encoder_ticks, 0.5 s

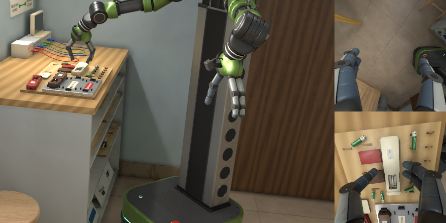R joints 27 -16 91 -27 -38 -156, 340 -418 869, -10 -16 -98, -77 64 -2, 54, tips 0 -36 145, 12 34 147, -12 34 147. L joints 51 28 60 23 -115 33, 440 592 986, 10 7 -99, -16 -98 -9, 126, tips 0 75 145, 12 -74 147, -12 -74 147. Torso joints 840. Base. Camera 1400 1517 1413, -60 -73 -33, -79 61 10
2359,1869,3083,1742,1611,277,54,0,-36,145,12,34,147,-12,34,147,2625,2362,2730,2305,736,2421,126,0,75,145,12,-74,147,-12,-74,147,840,0,0,2048

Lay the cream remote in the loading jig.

2357,1878,3063,1729,1605,282,54,0,-37,145,12,35,147,-12,35,147,2625,2362,2731,2305,736,2421,126,0,75,145,12,-74,147,-12,-74,147,840,0,0,2048
